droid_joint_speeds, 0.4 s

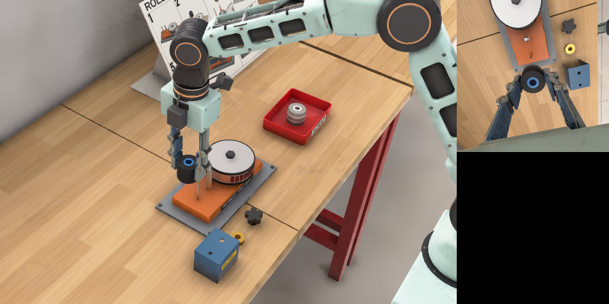R joints 0 32 21 85 -12 65 -67, 556 139 1018, 0 0 -100, -100 0 0, 44. Torso joints 352. Base. Camera 27 882 1890, 38 -64 -67, -83 -56 7

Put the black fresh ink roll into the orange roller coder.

[0.26, -0.09, -0.03, 0.17, 0.04, -0.08, -0.26, 0.75, 0.000, 0.000, 0.000, 0.000]
